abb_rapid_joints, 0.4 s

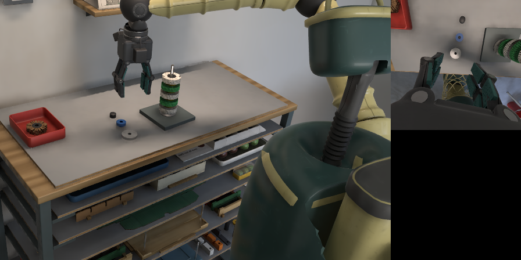R joints 131 6 75 93 -49 -81 78, 595 221 172, 0 0 -100, 0 -100 0, 64. Torso joints 455. Camera -475 658 756, 73 -45 -52, -46 -88 12
MoveAbsJ [130.9,5.9,75.2,93.0,-49.2,-81.0,78.3], vmax, fine, tool0;
g_MoveTo 63.6;
Set_torso [455.5];

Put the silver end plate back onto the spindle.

MoveAbsJ [127.4,5.5,71.9,97.6,-53.3,-74.4,81.0], vmax, fine, tool0;
